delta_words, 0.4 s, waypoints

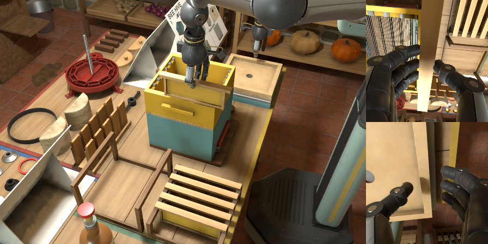R 359 968 1514, 3 100 5, 37 -6 93, 41, tips 0 -30 145, 23 29 146, 0 29 147, -23 29 147. L 33 689 911, 2 100 5, -37 5 -93, 16, tips 0 17 144, 23 -17 146, 0 -17 146, -23 -17 146. Base. Camera 1084, 0 69 72, 100 1 0

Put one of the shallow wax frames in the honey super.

R away 1 open 1t500500500i500500500m500500500r500500500 L right 15 down 1 away 157 tipaway 0 close 15t500480491i500513495m500512496r500512496 B500500500
